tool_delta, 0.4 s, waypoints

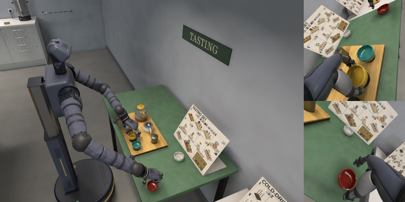R 0 1118 781, 0 100 0, 89 0 45, 87, tips 15 -4 125, 23 98 126, 7 97 126, -10 40 66, -22 39 60. L -145 1113 1176, 0 100 0, -92 0 39, 61, tips 15 -8 125, 24 -84 126, 6 -84 125, -10 -42 56, -22 -42 51. Base. Camera 1186, 0 56 83, 100 0 0

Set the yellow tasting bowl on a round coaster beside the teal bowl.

R501499500500500499499t500500500m500500500r500500500l500500500 L500500504501500500485t501485499i499508500m500508499r500501501l501501501 B500500500
